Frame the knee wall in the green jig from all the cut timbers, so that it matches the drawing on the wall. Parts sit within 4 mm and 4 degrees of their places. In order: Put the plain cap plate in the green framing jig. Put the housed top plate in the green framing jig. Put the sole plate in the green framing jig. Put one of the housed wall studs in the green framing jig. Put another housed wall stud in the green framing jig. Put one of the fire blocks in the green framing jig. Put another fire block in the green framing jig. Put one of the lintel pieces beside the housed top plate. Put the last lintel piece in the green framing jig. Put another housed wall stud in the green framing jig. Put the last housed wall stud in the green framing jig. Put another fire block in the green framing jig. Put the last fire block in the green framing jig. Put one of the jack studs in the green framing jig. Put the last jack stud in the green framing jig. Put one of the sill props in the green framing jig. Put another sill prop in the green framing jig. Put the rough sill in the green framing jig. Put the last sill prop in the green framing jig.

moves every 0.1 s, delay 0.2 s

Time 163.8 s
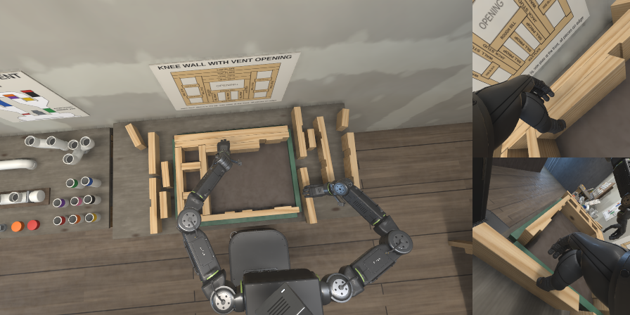C578 R598837270500600500401500487048t513509604i518570605m504570606r490570603l477571592e660772217 L486825322500600501499501400048t513491604i518430605m503431605r490430602l477428592e446760233

L463486445499508499500e453489451
L463486445499508500500
L462485444499508500500
L462485444499508500500
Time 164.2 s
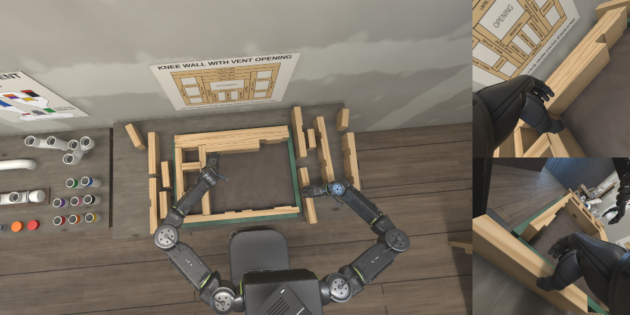C578 R598841270500600500401500487048t513509604i518570605m504570606r490570603l477571592e660773218 L474821306501600501491501400048t513491604i518430605m503431605r490430602l477428592e432758220

L462485444499508499500
L462485445499508500500
L462486445499508500500
L463486445499508500500
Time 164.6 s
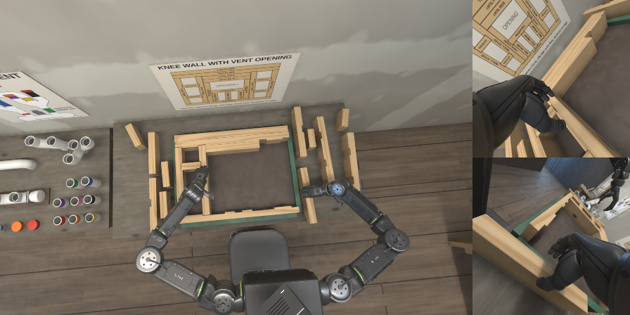C578 R598841270500600500401500487048t513509604i518570605m504570606r490570603l477571592e660773218 L460815285501600501480501402048t513491604i518430605m503431605r490430602l477428592e417757194

L463487444499508500500
L463487444499508500500
L463487445499508500500
L465487447499508500500
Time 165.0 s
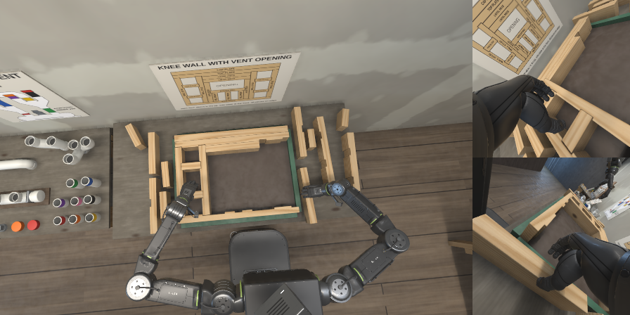C578 R598841270500600500401500487048t513509604i518570605m504570606r490570603l477571592e660773218 L448811268500600501472501404048t513491604i518430605m503431605r490430602l477428592e413760176

L467488451499508500500e508517451
L474490462499506500500
L482492473499504500500
L490495485499502500500
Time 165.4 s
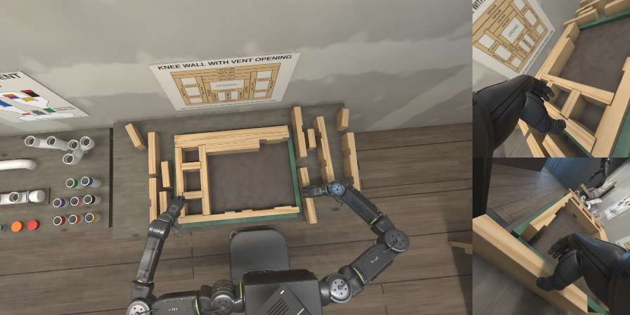C578 R598841270500600500401500487048t513509604i518570605m504570606r490570603l477571592e660773218 L435806248501600501462501408048t513491604i518430605m503431605r490430602l477428592e415767152

hold
hold
hold
hold
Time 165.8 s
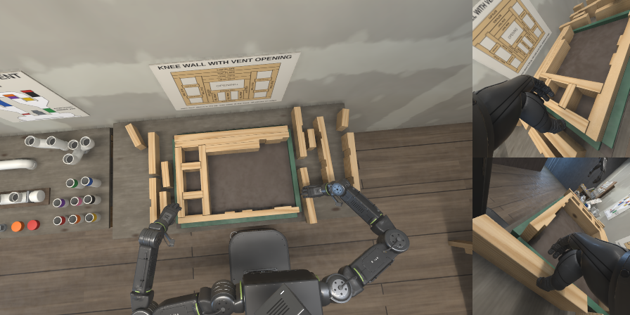C578 R598841270500600500401500487048t513509604i518570605m504570606r490570603l477571592e659773218 L431805243501600500459500409048t513491604i518430605m503431605r490430602l477428592e416768149

hold
hold
L501500499
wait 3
R500502499
R500505498500499500500
R500511498
R500516498
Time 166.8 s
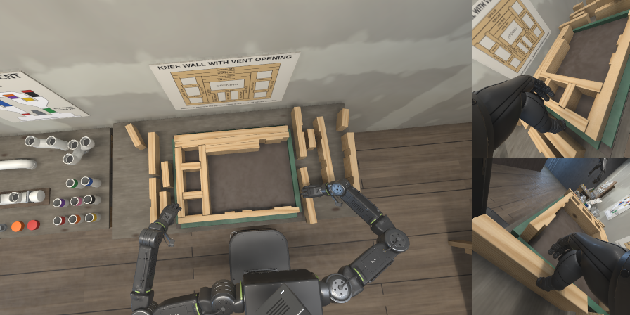C578 R598842270500600500401500487048t513509604i518570605m504570606r490570603l477571592e659773218 L431805243501600500459500409048t513491604i518430605m503431605r490430602l477428592e416768149

R500521498
R500522498
R500518498
R500513499
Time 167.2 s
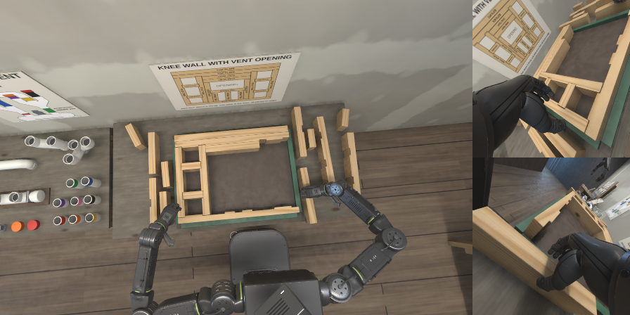C578 R598848269500600500401500486048t513509604i518570605m504570606r490570603l477571592e658776219 L431805243501600500459500409048t513491604i518430605m503431605r490430602l477428592e416768149

R500507499
hold
hold
hold
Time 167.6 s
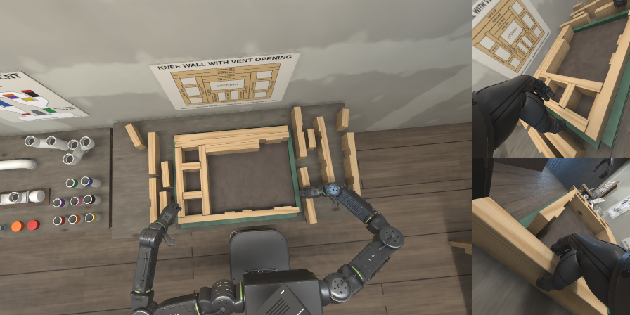C578 R598852269500600500401500486048t513509604i518570605m504570606r490570603l477571592e657777220 L431805243501600500459500409048t513491604i518430605m503431605r490430602l477428592e416768149

Rt500503500i500497500m500497500r500497500l500498500
Rt500505500i500495500m500495500r500495500l500495500
Rt500505500i500495500m500495500r500495500
Rt500505500i500495500m500494500r500495500l500496500
Rt500504500i500495500m500494500r500494500l500495500
Rt500499500i500495500m500494500r500494500l500495500
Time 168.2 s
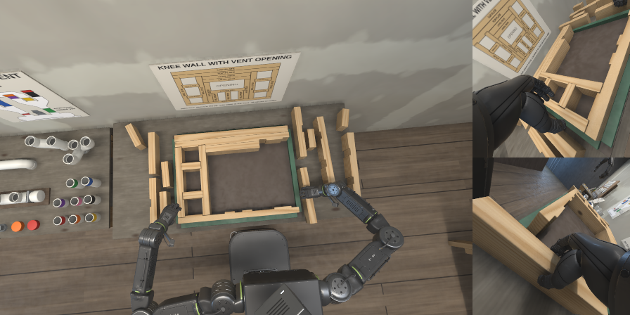C578 R598852269500600500401500486039t513513604i518565605m504565606r490565603l477567592e657777219 L431805243501600500459500409048t513491604i518430605m503431605r490430602l477428592e416768149

Rt500499500i500499500m500499500r500494500l500495500
Rt501515497i499493498m500496498r500498499l500495500
R501500499t502531491i499487496m500494497r500496499
Rt504539485i499481494m500491496r500495498
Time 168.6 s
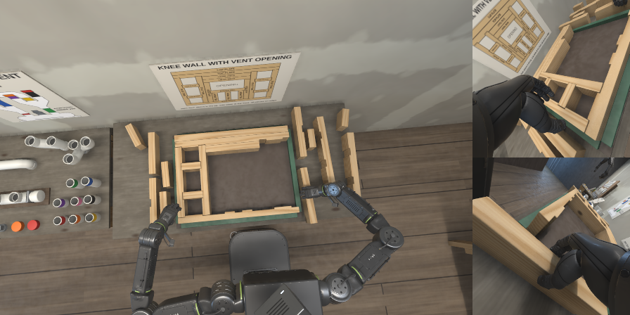C578 R598852269500600500401500486034t513514604i518560605m504561605r490560602l477560592e657777220 L431805243501600500459500409048t513491604i518430605m503431605r490430602l477428592e416768149

Rt504537486m500491497
Rt504538486i500480494m500489497l500497500
R500499499
hold
Rt504538485i499481494
hold
R500498499
R500495499500499500500
R500490499500498500500
